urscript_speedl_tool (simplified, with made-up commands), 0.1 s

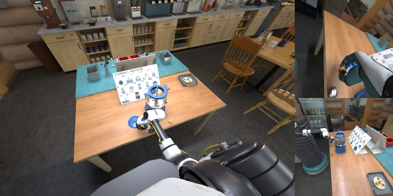R -41 787 397, 0 100 0, -97 0 24, 18, tips 15 31 124, 24 64 125, 6 64 125, -10 42 56, -22 42 51. Base. Head -25 48. Camera 839, 0 74 67, 100 0 0

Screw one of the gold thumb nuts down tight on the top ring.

speedl(in_tool([-0.034, 0.000, -0.097, 0.00, 0.01, -0.17]), a=5)
rq_move(246)
set_thumb([0.000, 0.000, 0.000])
set_index([0.000, 0.000, 0.000])
set_middle([0.000, 0.000, 0.000])
set_ring([0.000, 0.000, 0.000])
set_little([0.000, 0.000, 0.000])
set_base([0.000, 0.000, 0.00])
set_head([0.00, 0.00])
